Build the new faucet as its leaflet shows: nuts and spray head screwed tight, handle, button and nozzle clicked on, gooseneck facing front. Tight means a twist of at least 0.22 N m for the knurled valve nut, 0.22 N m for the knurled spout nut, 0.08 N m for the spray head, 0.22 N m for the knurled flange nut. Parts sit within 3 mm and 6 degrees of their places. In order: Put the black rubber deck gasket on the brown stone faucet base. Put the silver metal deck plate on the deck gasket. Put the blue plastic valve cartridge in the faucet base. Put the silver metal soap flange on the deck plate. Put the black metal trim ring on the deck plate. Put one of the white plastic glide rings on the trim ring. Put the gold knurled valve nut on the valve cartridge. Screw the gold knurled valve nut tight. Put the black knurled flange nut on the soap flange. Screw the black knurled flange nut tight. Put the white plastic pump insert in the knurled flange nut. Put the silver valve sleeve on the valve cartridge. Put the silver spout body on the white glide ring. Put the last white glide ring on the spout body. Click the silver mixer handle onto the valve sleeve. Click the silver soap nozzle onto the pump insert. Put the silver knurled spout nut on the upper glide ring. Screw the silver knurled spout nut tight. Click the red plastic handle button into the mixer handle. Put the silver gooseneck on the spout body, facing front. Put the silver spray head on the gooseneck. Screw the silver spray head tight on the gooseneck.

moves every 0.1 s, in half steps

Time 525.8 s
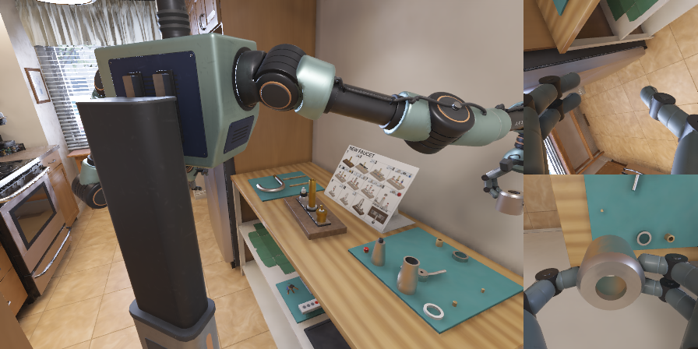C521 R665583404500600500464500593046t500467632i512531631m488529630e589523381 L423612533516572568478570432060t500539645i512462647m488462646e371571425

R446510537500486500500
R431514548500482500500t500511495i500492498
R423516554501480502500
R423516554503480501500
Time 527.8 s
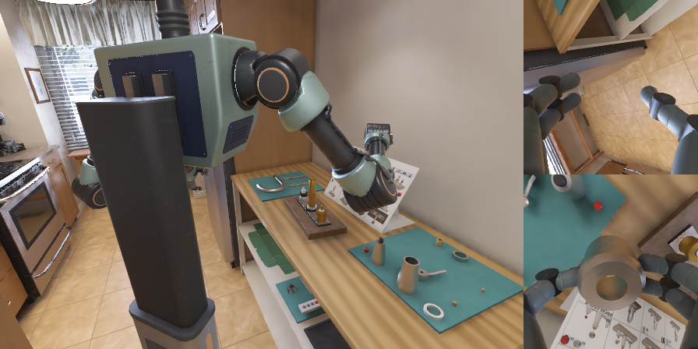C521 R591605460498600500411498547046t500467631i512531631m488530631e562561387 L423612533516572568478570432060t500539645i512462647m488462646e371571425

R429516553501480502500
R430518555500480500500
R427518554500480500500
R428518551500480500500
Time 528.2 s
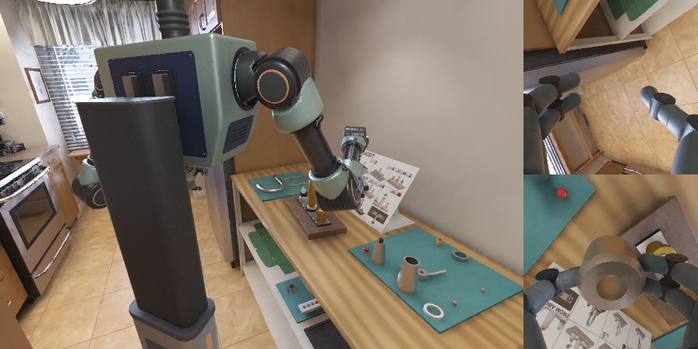C521 R579608470497600500406498535046t500467631i512531631m488530631e548569400 L423612533516572568478570432060t500539645i512462647m488462646e371571425

R429518549502480499500
R430518551502480499500
R436520555500480500500
R443526556500480500500
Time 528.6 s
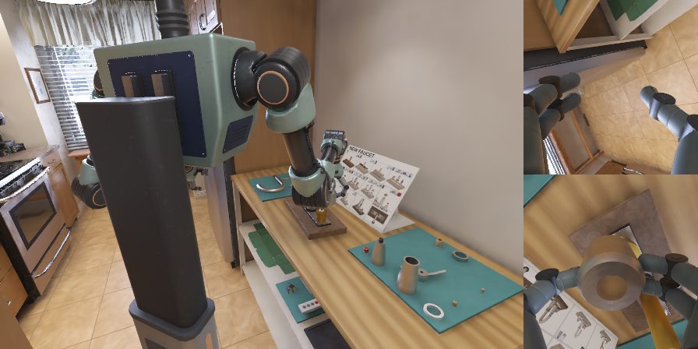C521 R564613481497600500402498520046t500467631i512531631m488530631e534572411 L423612533516572568478570432060t500539645i512462647m488462646e371571425

R459536543500484500500
R475546523502490499500
R492542508
R499532498
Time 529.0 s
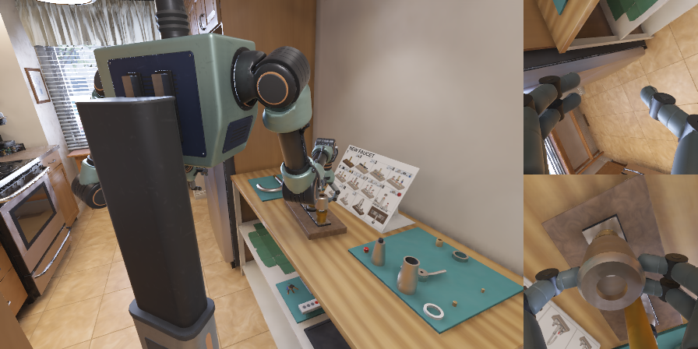C521 R559623488498600500401498512046t500467631i512531631m488530631e527571416 L423612533516572568478570432060t500539645i512462647m488462646e371571425

R500516496
hold
hold
R499498498
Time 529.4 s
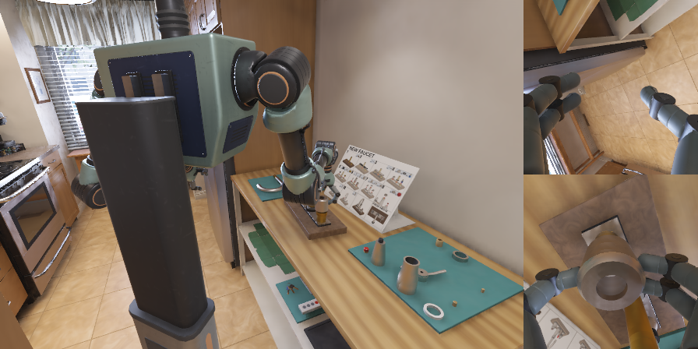C521 R559625488498600500401498512046t500467631i512531631m488530631e527572416 L423612533516572568478570432060t500539645i512462647m488462646e371571425

R499500498501500502500
R501502497
R504502498499500503500
R502502499
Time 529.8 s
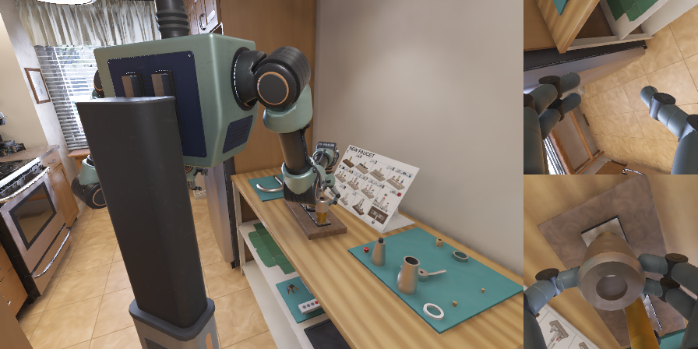C521 R559626488497600500401497512046t500467631i512531631m488530631e528571416 L423612533516572568478570432060t500539645i512462647m488462646e371571425

R500502500
hold
R499498498501498502500
R499496498
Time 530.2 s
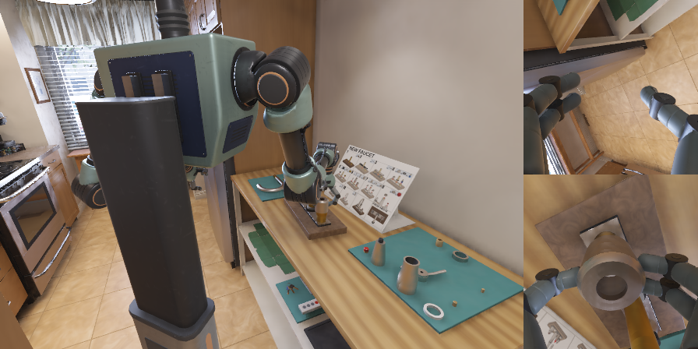C521 R559627488495600500401495512046t500467631i512531631m488530631e528571416 L423612533516572568478570432060t500539645i512462647m488462646e371571425

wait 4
R501498497
hold
hold
R501496497
hold
hold
R499498498
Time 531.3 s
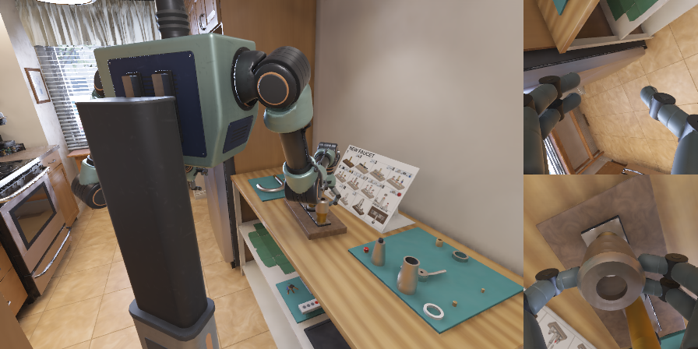C521 R559627488495600500401495512046t500467631i512531631m488530631e529571416 L423612533516572568478570432060t500539645i512462647m488462646e371571425

R499500498
R499504498
R499506498
R499506498
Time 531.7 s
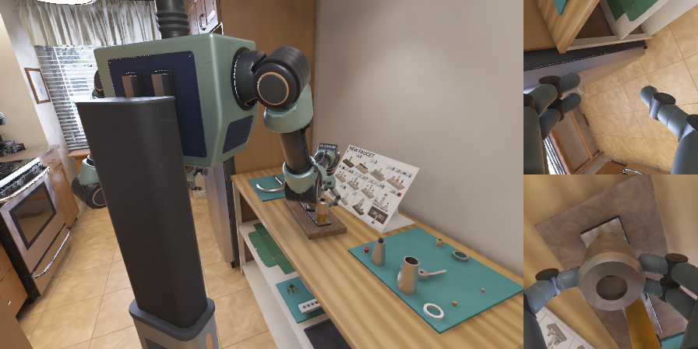C521 R559628488495600500401495512046t500467631i512531631m488530631e529571416 L423612533516572568478570432060t500539645i512462647m488462646e371571425

R499506498
R498506496
R501504497
R501504497
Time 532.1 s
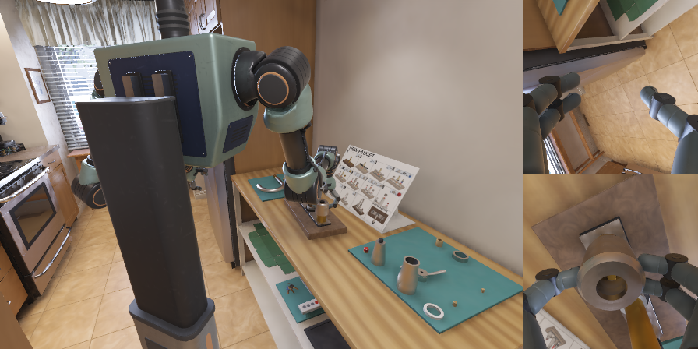C521 R559630488495600500401495512046t500467631i512531631m488530631e529571416 L423612533516572568478570432060t500539645i512462647m488462646e371571425

R501504497
R498506496
R498506496
R499506498
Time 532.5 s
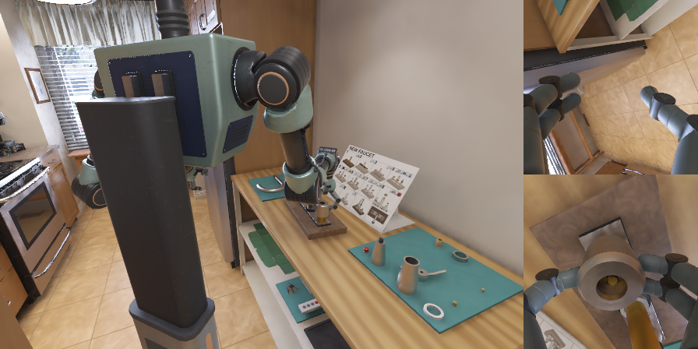C521 R559631488495600500401495512046t500467631i512531631m488530631e529571416 L423612533516572568478570432060t500539645i512462647m488462646e371571425

R499506498
R499506498
R499506498
R499506498
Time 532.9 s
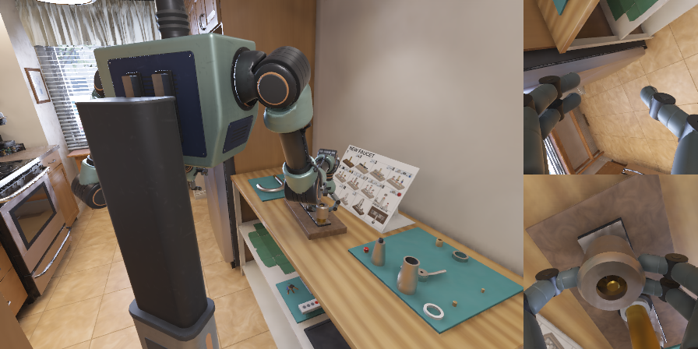C521 R559633488495600500401495512046t500467631i512531631m488530631e529571416 L423612533516572568478570432060t500539645i512462647m488462646e371571425

R499506498
R499506498
R497508499
R499506498
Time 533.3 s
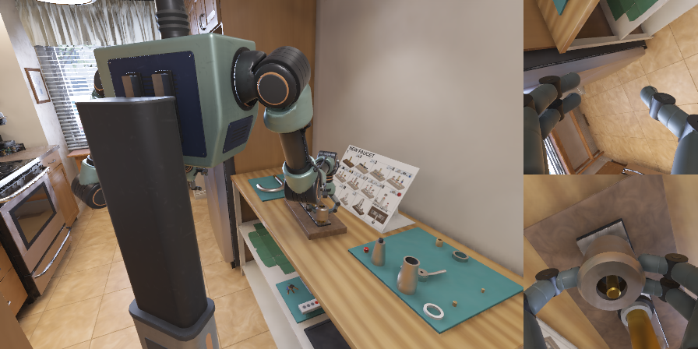C521 R559636488495600500401495512046t500467631i512531631m488530631e529571416 L423612533516572568478570432060t500539645i512462647m488462646e371571425

R499506498
R499504498
R499506498
R499506498
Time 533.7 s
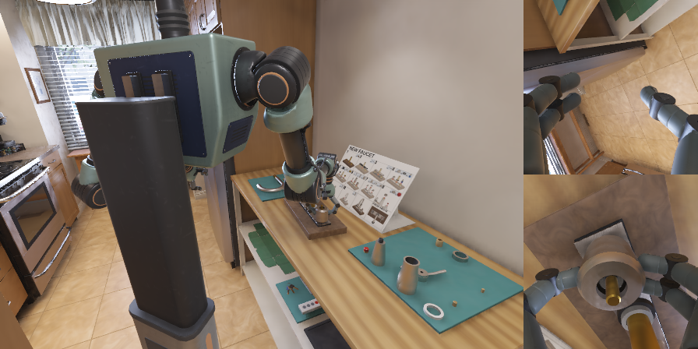C521 R559637488495600500401495512046t500467631i512531631m488530631e529571416 L423612533516572568478570432060t500539645i512462647m488462646e371571425

R499506498
R499504498
R499504498
R498504496
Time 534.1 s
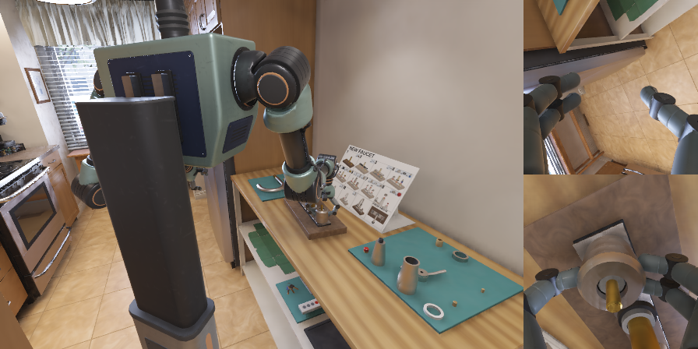C521 R559639488495600500401496512046t500467631i512531631m488530631e529571417 L423612533516572568478570432060t500539645i512462647m488462646e371571425

R499498498
hold
R501498497
hold
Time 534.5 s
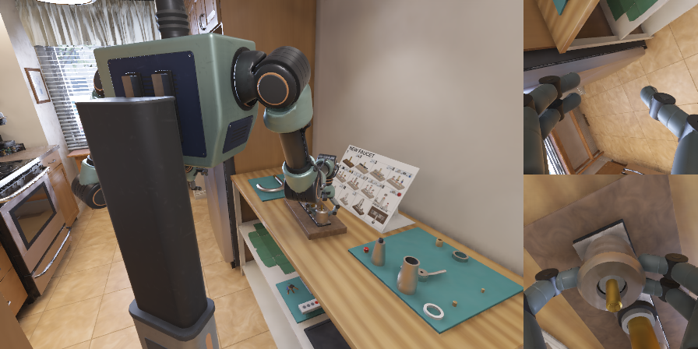C521 R559639488495600500401495511046t500467631i512531631m488530631e529571417 L423612533516572568478570432060t500539645i512462647m488462646e371571425

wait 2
Rt500508497i500492498m500493498
Rt500503499i500497499m500497499
Rt500500501i500501500m500501500
Rt500498503i500502501m500502500
Rt500498505i500503503m500503502
Rt500496506i500504505m500504504
Rt500495507i500505507m500505508
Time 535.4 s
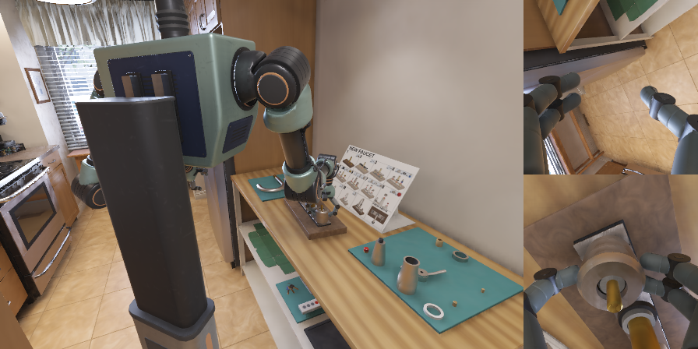C521 R559639488495600500401495512053t500464636i512535634m488533632e529571417 L423612533516572568478570432060t500539645i512462647m488462646e371571425

Rt500498504i500505506m500505507
Rt500497502i500503504m500504505
Rt500497500
Rt500499499
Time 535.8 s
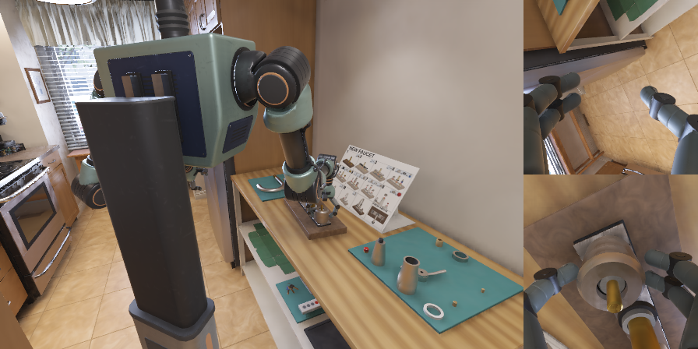C521 R559639488495600500401495512062t500460640i512540640m488539639e529571417 L423612533516572568478570432060t500539645i512462647m488462646e371571425

Ri500499500
hold
hold
R499478498501502497500
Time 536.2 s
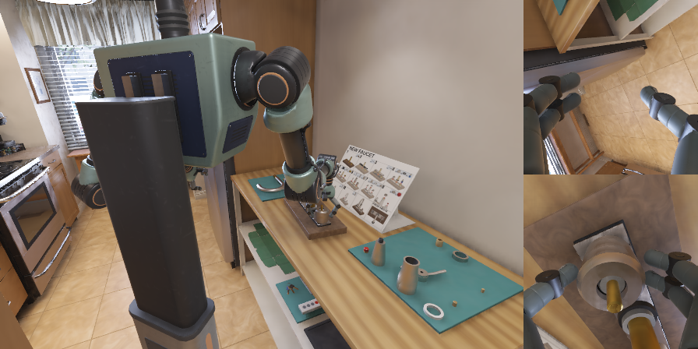C521 R559639488495600500401495512063t500460639i512539640m488539640e529571417 L423612533516572568478570432060t500539645i512462647m488462646e371571425

R499454498500504496500
R499430498500506496500
R501418497500510494500t500501500i500499500m500499500
R510430487500516494500t500501499
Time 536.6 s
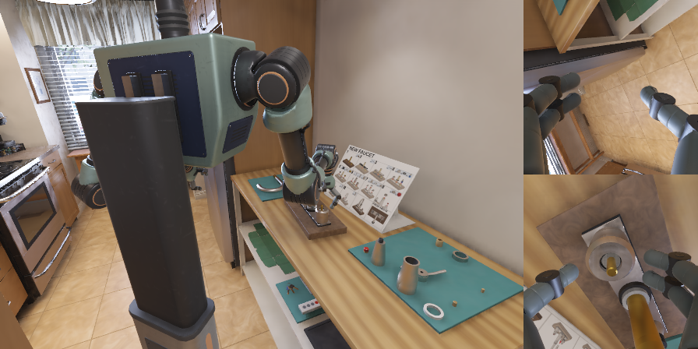C521 R559628488498600500401498515062t500460639i512539640m488539640e527572416 L423612533516572568478570432060t500539645i512462647m488462646e371571425

R521450478500524496500
R532472467501530497500t500503500i500497500m500497500
R539482462502534499500t500501499i500499498m500499498
R544488460504538498500t500502500i500499500m500499500
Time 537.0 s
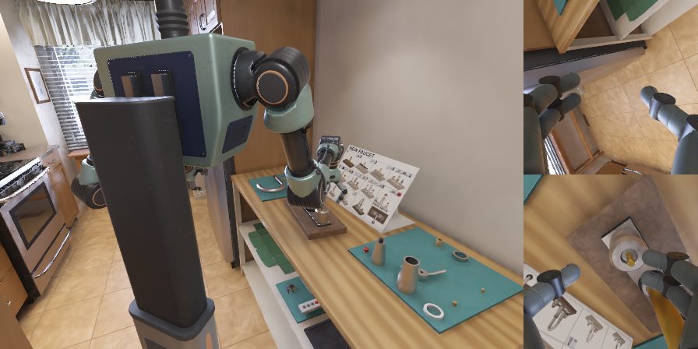C521 R565619483502600501407501536058t500462638i512537640m488537639e532572411 L423612533516572568478570432060t500539645i512462647m488462646e371571425

R544488460503538497500t500505499i500497499m500497499
R542490461501538497500t500500499i500501500m500501500
R543490463501538497500t500502500i500498499m500497499
R543492463502538499500t500497499i500500497m500500497
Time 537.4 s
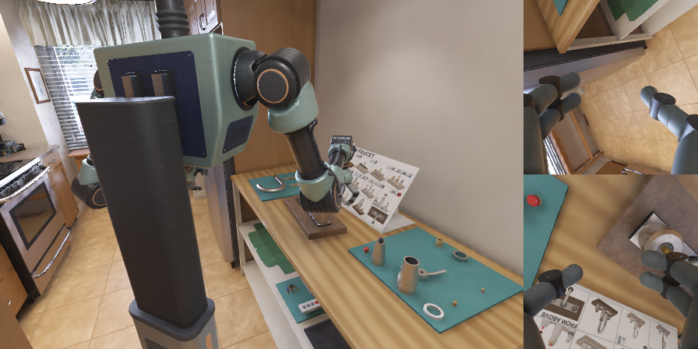C521 R575617475504600502420502560055t500464637i512536639m488536639e539572403 L423612533516572568478570432060t500539645i512462647m488462646e371571425

R543488463504538498500t500499500i500501500m500500499
R542488461501538497500t500504498i500498499m500498499
R544490460501538497500t500501497i500500499m500500499
R542490461504536498500t500502499i500498499m500498499
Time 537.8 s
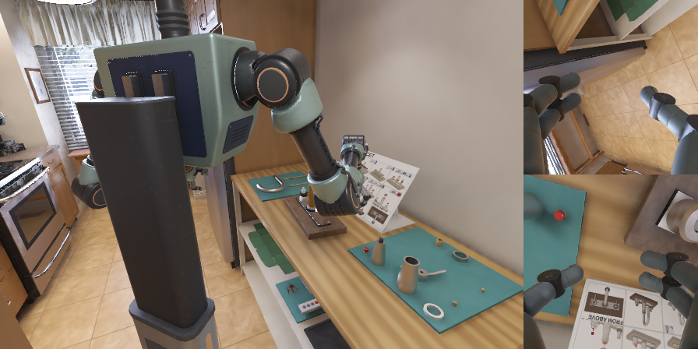C521 R584615467506600502440502580052t500466636i512535637m488535637e548570395 L423612533516572568478570432060t500539645i512462647m488462646e371571425

R540490462504538498500t500497499i500499496m500499496
R539490462501538497500t500499500i500501500m500501500
R539490462501538497500t500504499i500497500m500498500
R533494458501538497500t500501499i500501500m500501500
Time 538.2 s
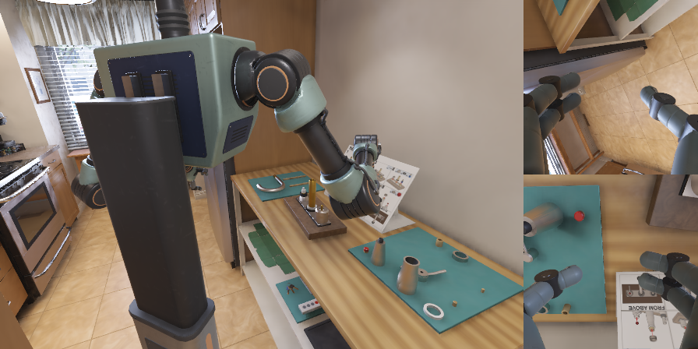C521 R592613460508600501464502593052t500465634i512535636m488534636e556566387 L423612533516572568478570432060t500539645i512462647m488462646e371571425

R527498454501538497500t500504499i500496498m500496498
R522500450498536496500t500506498i500494497m500494497
R524498449498536496500t500498500i500501500m500501500
R524500449499538498500t500496499i500503499m500503500
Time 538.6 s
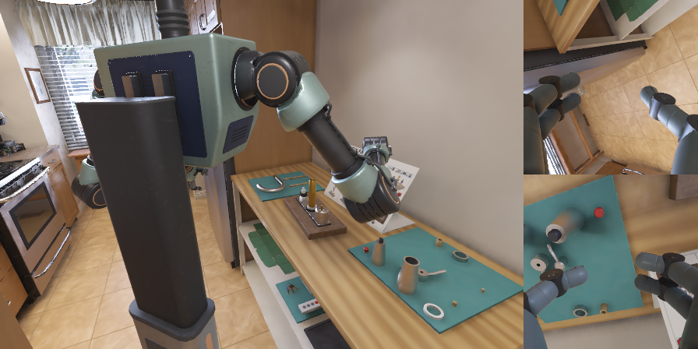C521 R598613450511599498490503599043t500470633i512530634m488530633e561561377 L423612533516572568478570432060t500539645i512462647m488462646e371571425

R524500449499538498500m500504500
R524500449499536498500i500502499
R525500451498536496500
R524498449498538496500
